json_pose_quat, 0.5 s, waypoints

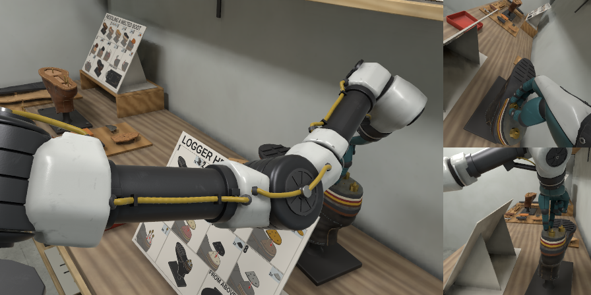R 490 -597 238, -1 0 -100, 85 53 0, 10, tips 16 34 124, 24 59 125, 6 59 125, -10 43 56, -22 42 51. Base. Camera -267 -396 658, 90 4 -44, 7 -100 4
{"arm": {"position": [0.490, -0.597, 0.238], "rotation": [0.003, -0.484, -0.875, 0.001], "gripper": 0.010, "thumb": [0.016, 0.034, 0.124], "index": [0.024, 0.059, 0.125], "middle": [0.006, 0.059, 0.125], "ring": [-0.010, 0.043, 0.056], "little": [-0.022, 0.042, 0.051]}, "base": [0.000, 0.000, 0.000]}

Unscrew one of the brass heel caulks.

{"arm": {"position": [0.490, -0.597, 0.237], "rotation": [0.002, -0.767, -0.642, 0.000], "gripper": 0.019, "thumb": [0.016, 0.030, 0.124], "index": [0.023, 0.063, 0.125], "middle": [0.006, 0.064, 0.125], "little": [-0.021, 0.041, 0.051]}}
